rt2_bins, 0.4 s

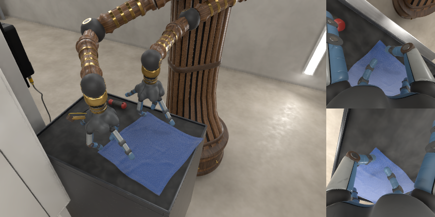R 482 -717 933, 0 0 -100, -53 85 0, 41, tips 0 -32 179, 146 0 158, 0 28 179, -146 0 158. L 354 -494 932, -8 -4 -100, -53 85 1, 40, tips 0 31 179, 141 0 162, 0 -28 178, -141 0 162. Camera 1118 -718 1647, -70 27 -66, 35 94 2

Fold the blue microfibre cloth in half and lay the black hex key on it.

0 126 125 124 128 128 128 205 128 134 129 129 128 128 128 128 129 127 128 128 122 117 124 128 128 128 209 128 125 130 126 128 129 128 126 130 129 128 130
